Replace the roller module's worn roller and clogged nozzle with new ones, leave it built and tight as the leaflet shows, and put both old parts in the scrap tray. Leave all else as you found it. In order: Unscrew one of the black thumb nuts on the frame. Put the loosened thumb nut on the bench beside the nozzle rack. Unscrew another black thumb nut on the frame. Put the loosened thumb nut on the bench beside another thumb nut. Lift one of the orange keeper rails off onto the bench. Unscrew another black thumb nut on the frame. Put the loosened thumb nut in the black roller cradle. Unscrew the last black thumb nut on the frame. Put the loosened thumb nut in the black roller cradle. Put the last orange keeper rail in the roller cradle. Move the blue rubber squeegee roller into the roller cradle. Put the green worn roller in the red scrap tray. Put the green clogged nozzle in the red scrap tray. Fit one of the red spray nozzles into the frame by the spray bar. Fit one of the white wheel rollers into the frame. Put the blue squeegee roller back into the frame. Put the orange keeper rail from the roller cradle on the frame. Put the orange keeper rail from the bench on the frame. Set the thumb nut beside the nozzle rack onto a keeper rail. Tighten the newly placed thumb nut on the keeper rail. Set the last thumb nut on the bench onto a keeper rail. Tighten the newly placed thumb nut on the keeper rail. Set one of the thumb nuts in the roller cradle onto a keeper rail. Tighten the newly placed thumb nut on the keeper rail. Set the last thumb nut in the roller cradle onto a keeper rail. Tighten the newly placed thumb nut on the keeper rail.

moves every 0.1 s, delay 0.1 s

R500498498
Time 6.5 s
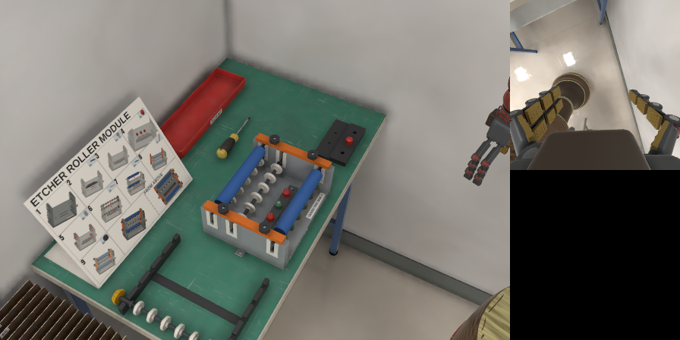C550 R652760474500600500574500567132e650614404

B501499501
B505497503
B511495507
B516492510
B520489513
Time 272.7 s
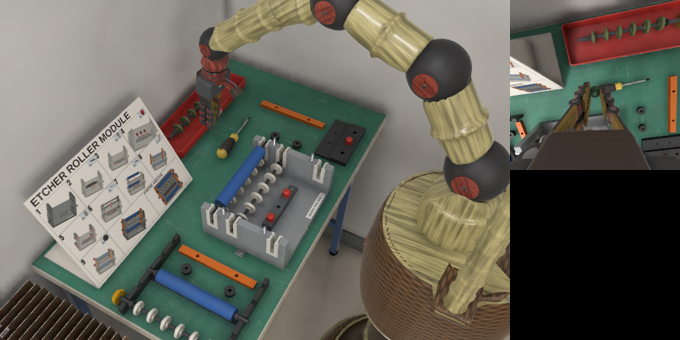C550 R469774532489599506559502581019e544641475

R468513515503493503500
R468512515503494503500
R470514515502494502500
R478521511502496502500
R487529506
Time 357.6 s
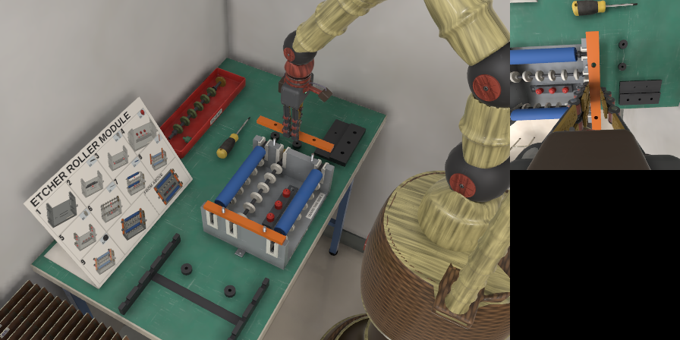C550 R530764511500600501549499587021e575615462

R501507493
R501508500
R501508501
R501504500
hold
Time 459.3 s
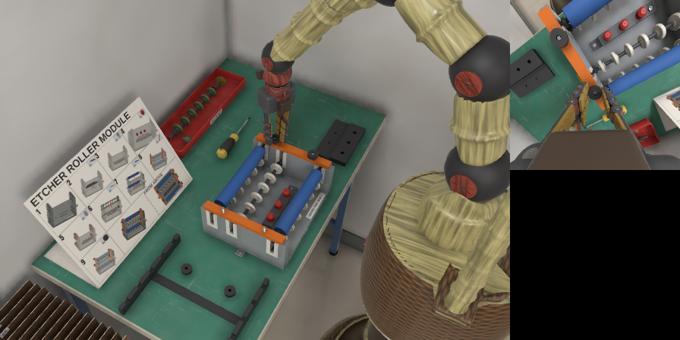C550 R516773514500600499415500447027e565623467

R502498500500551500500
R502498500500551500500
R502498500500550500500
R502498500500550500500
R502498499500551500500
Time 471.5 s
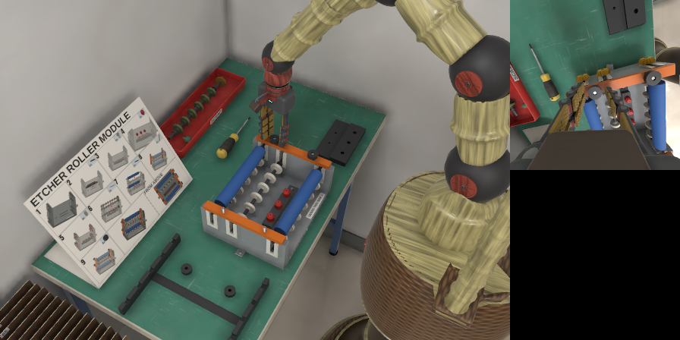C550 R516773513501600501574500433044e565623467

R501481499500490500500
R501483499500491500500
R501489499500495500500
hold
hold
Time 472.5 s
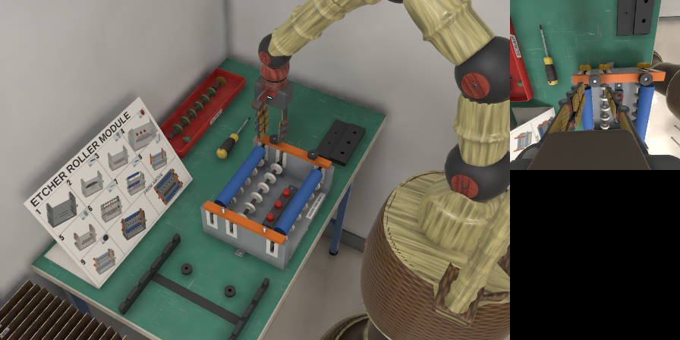C550 R514766510500600501587500451044e567619462

R483498470500483500500
R483498472499483500500
R483498472499483501500
R483498472499483501500
R483497471500483500500
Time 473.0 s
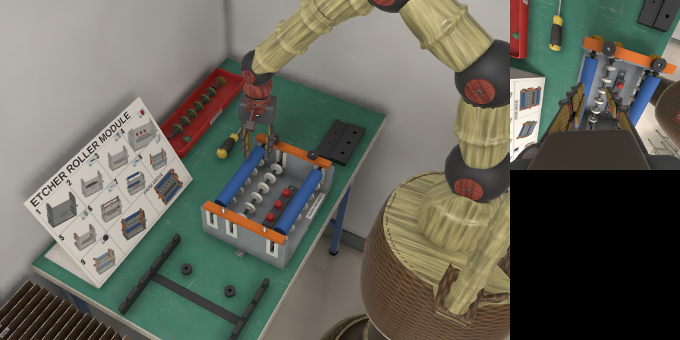C550 R503765492500600501599500484044e562618454

R483496472500483500500
R483497472499483501500
R483498472499483501500
R484498472499483500500
R484497472499483500500
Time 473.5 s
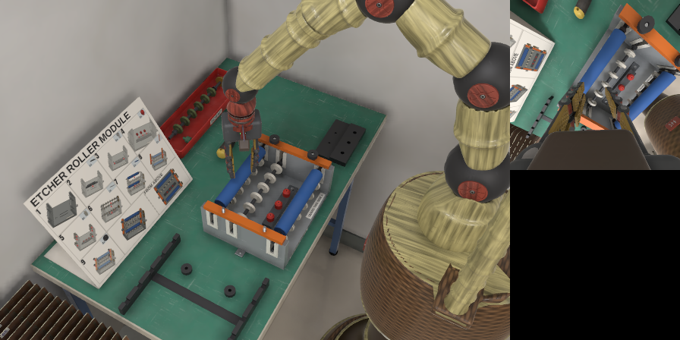C550 R493765476500600501599500517044e558618447

R484497472499483501500
R483497472500483501500
R483497472500483500500
R483497472499483500500
R484497472499483501500
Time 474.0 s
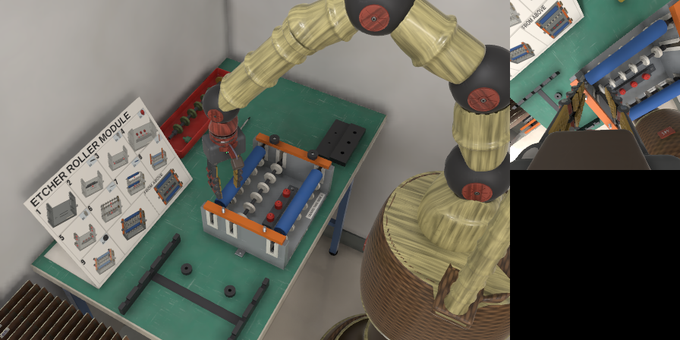C550 R483764461500600501588499547044e553619439

R485498472499483501500
R485501475500484500500
R485505478500485500500
R485507480499486501500
R485506481499486501500
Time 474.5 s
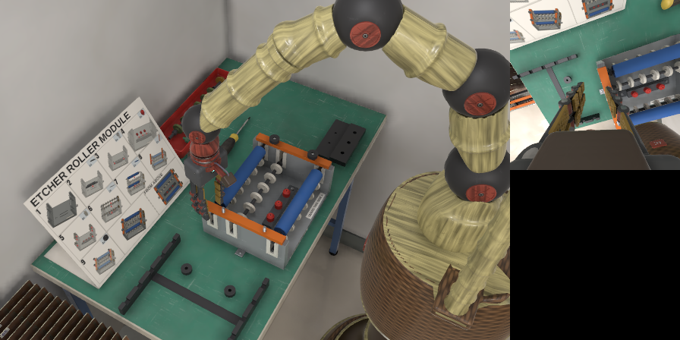C550 R474765446500600501569499572044e547622433

R486506481499486500500
R486506480500486500500
R485506479500486501500
R486507480499485501500
R490513486499484501500
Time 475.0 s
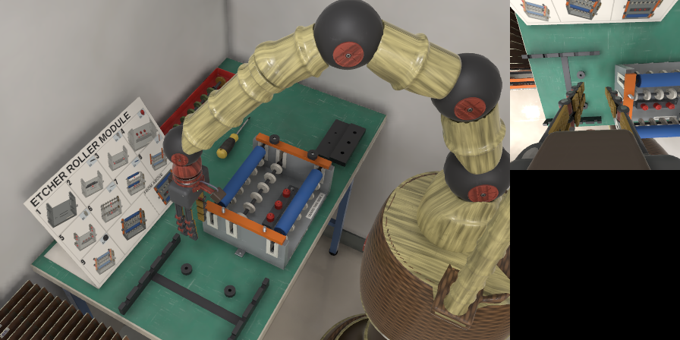C550 R465769435500600501548499588044e540627428

R495520492500482501500
R497524494500481500500
R496524493500481500500
R496524493500481501500
R496524494499482501500
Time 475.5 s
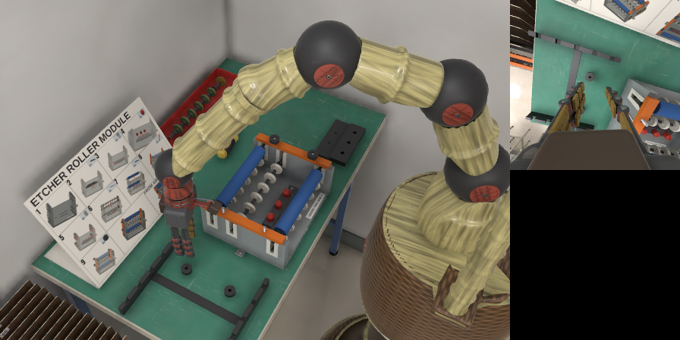C550 R461780430500600501519499598044e533635425

R496523494499482501500
R496523495500482501500
R499522497500483501500
R500521499500485501500
R501519500500486501500
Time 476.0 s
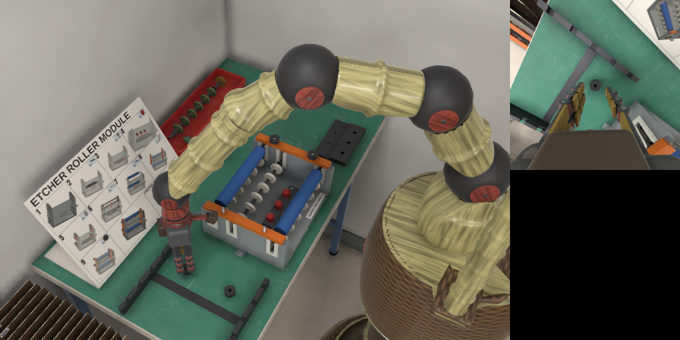C550 R458795427500600500481500598044e526645424

R503519500500487500500
R502515500
R501512500500498501500
R501506500
hold
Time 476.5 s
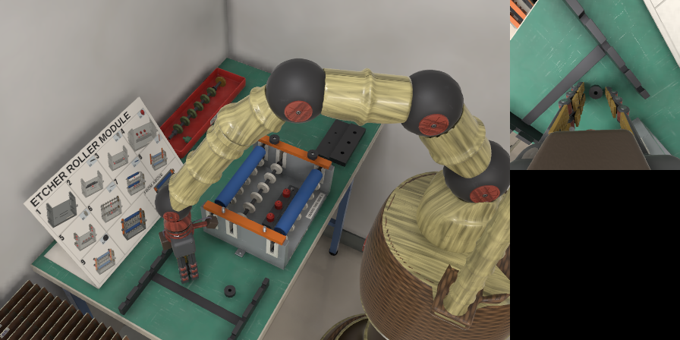C550 R458805427499600500464500593044e522652424

R502498500500500500500
hold
R501498501500500500474
hold
hold
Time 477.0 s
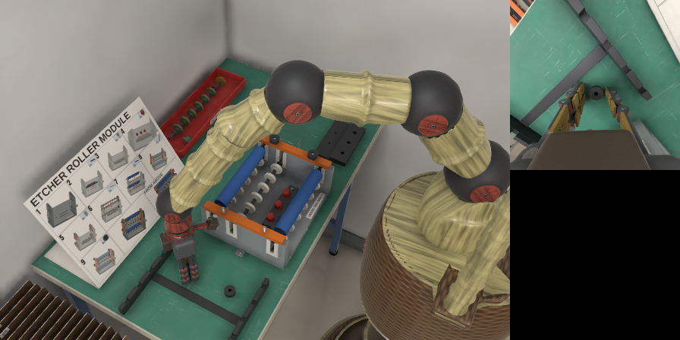C550 R458806427499600500464500593044e522653424

hold
hold
hold
hold
hold
hold
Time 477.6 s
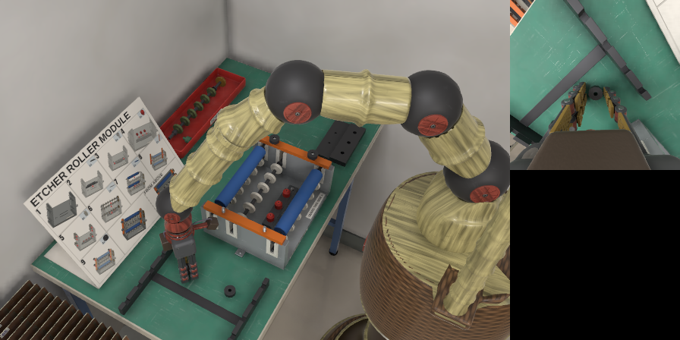C550 R458806427499600500464500593034e522653424

hold
hold
hold
hold
hold
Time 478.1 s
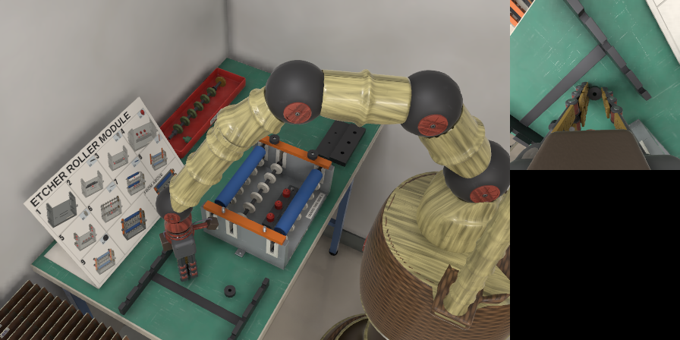C550 R458806427499600500464500593027e522653424

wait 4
R501485501500495500500
R501474501500490500500
R502471502500486500500
R505476502500483500500
R505478503500481500500
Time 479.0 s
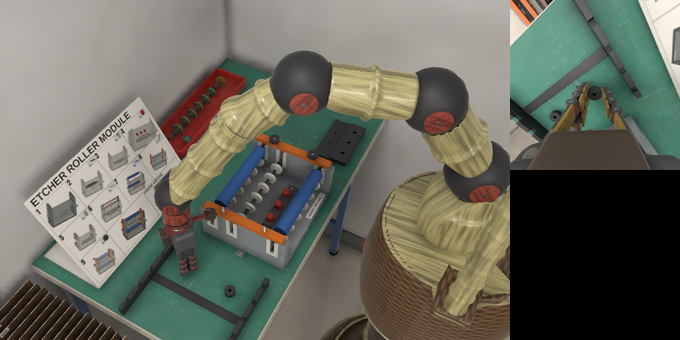C550 R458798427499600500452499588027e525647424

R504479503500481500500
R504479503500481500500
R505479502500482499500
R504478502500482499500
R504478503500481500500
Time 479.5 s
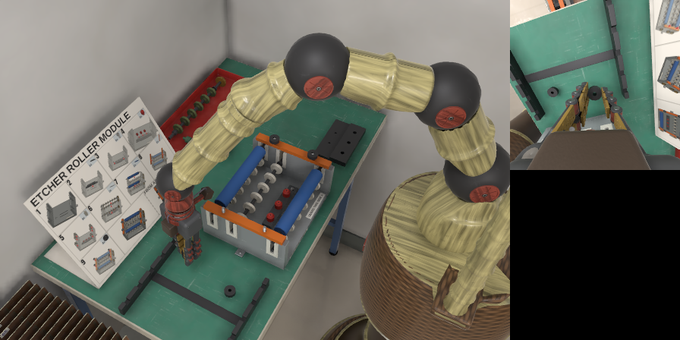C550 R460787428499600500425500566027e530639425

R505478503500481500500
R504478503500482500500
R503477503500482500500
R505479503500481500500
R507482505500482500500
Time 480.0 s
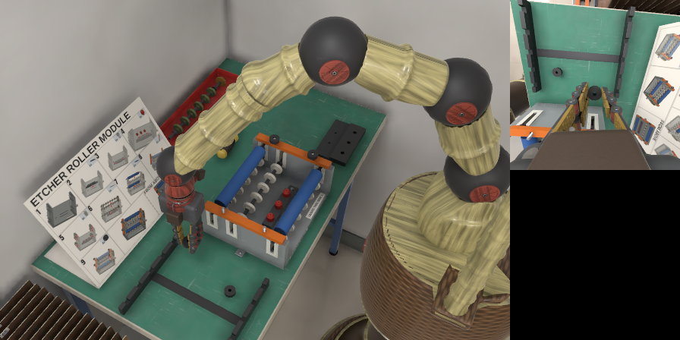C550 R461777430499600500408499539027e536631425

R509485508500483500500
R510486510500483499500
R510487510500483499500
R510487509500483500500
R510488508500483500500
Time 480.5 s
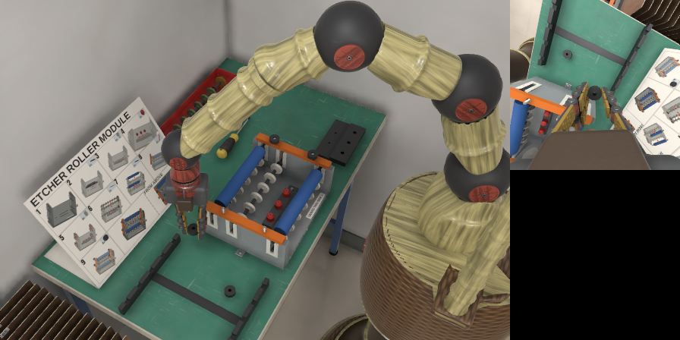C550 R465768434500600499400500502027e541626427

R510487508500483500500
R509487509500483500500
R509487510500483500500
R510487510501483500500
R510487509501483500500
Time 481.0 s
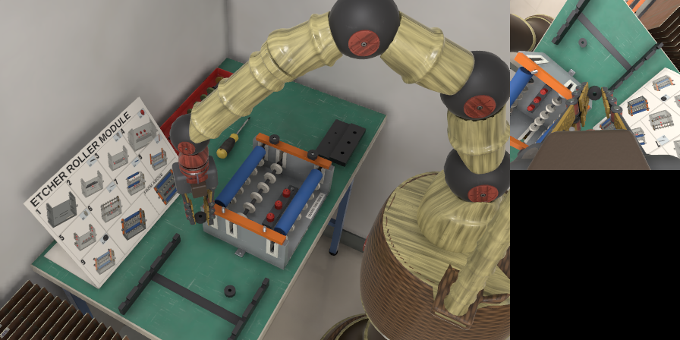C550 R469763438500600499404499473027e547621429

R510487509500483500500
R511491510500483499500
R511494512500483500500
R512497513500483500500
R513497512500483500500
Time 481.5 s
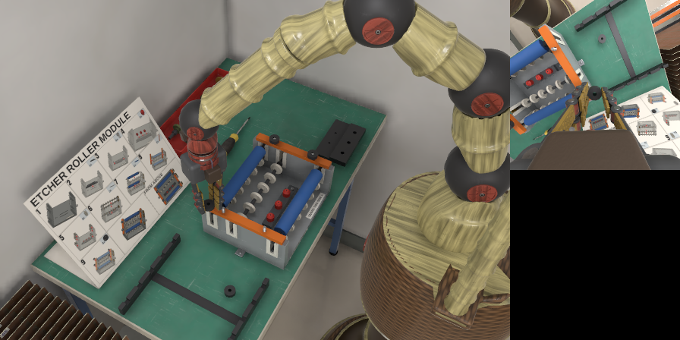C550 R474757444500600499419500441027e552617431

R513496512500483500500
R512496513500482500500
R512496513501482500500
R511496512501484500500
R508496507500490500500
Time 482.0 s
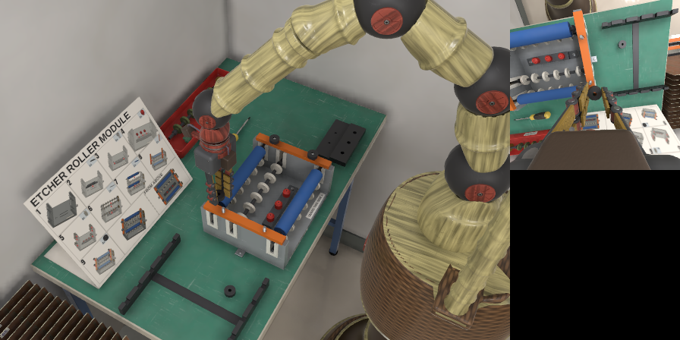C550 R480756450500600500443500418027e556615434

R504498502
hold
hold
R501508501
R501518501
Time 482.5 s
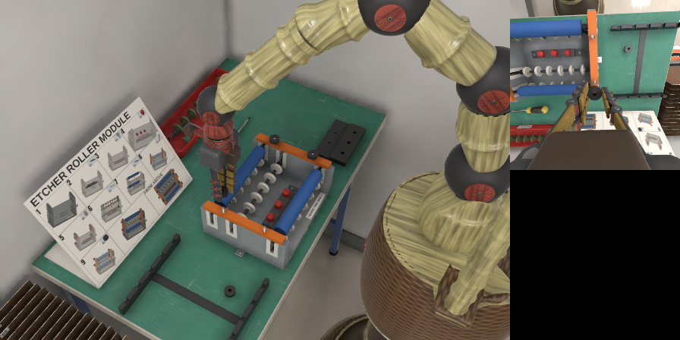C550 R482756452500600500451500413027e557615434

R501524502
R500521502
R501515501
R502509501
R503505500
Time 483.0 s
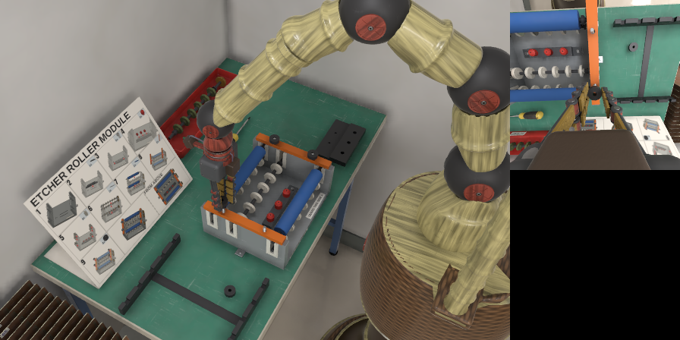C550 R481767453501600499451500413027e551620436

R502503500
hold
R501499501
hold
hold
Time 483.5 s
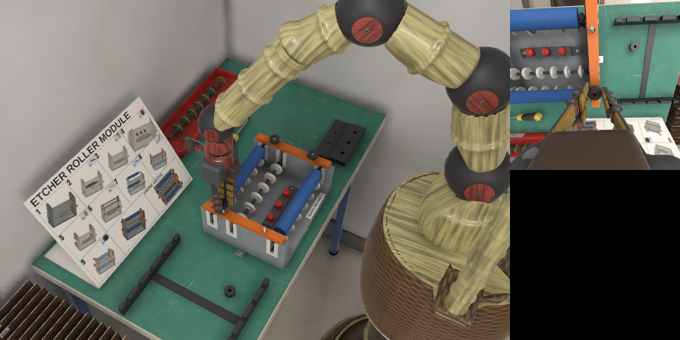C550 R481769453500600500451500413027e550621436

R502499500
R502501500
R501502500
R501501500
R501501500
R502501500
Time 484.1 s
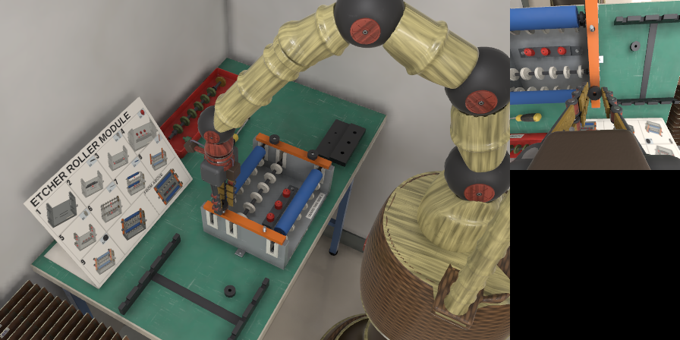C550 R481770453500600500451500413027e549622436

hold
hold
R502498500
R503496501
R503495501
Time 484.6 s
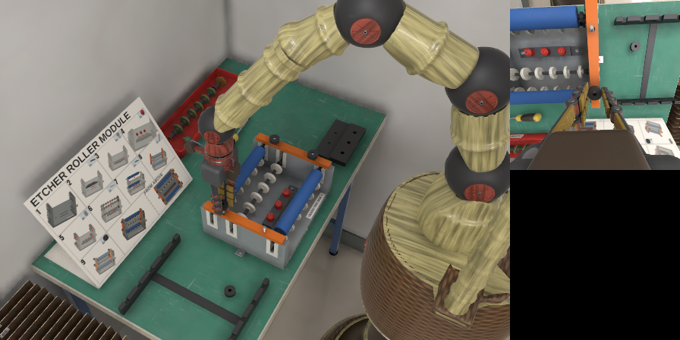C550 R482770453500600500451500413027e549622436

hold
hold
hold
R501500500
R501501500
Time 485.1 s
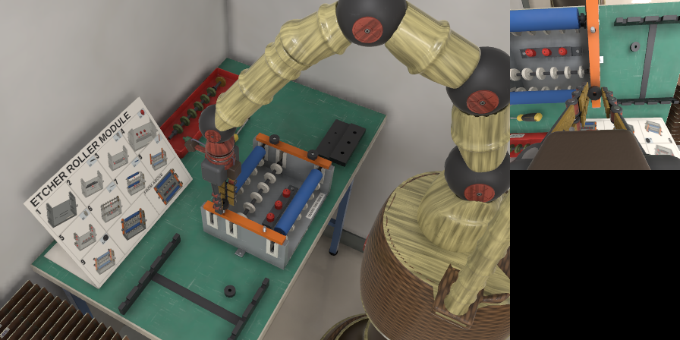C550 R482770453500600500451500413027e550621436

R501502500
R501501501
R502500501
hold
hold
R501500501
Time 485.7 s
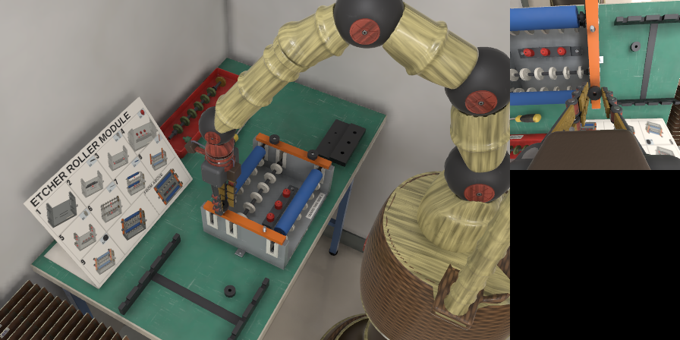C550 R482771453500600499451500413027e549622436

R501502501
R502503500
R502503500
hold
hold
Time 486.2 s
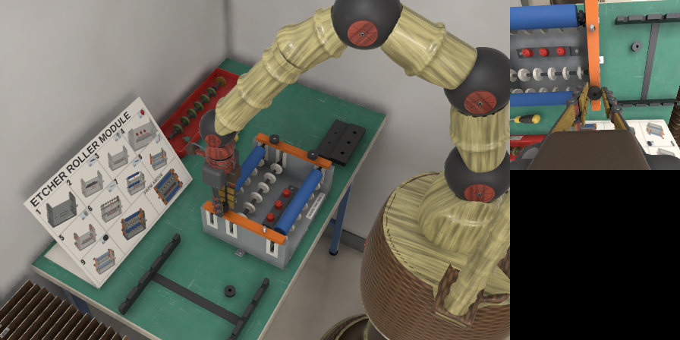C550 R482773452500600500451500413027e548623436

R502500501500521500500
R502500501500543500500
R502500500500551500500
R502500500500551500500
R502500500500551500500
